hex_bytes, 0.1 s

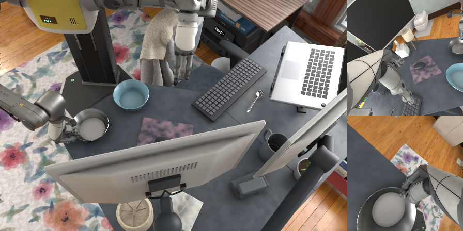R -358 1049 481, 37 86 34, -64 50 -58, 0, tips 17 43 134, 25 56 135, 6 56 134, -11 54 132. L 48 784 647, 0 100 0, 5 0 100, 104, tips 9 10 133, 25 -112 135, 6 -113 135, -11 -113 131. Camera 1095, 3 88 48, 100 -3 0

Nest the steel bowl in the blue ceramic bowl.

8077B8784800800800FFF8008008007F97F57F4800800800800800800800800800800800800000800800800800800800800800800800800800
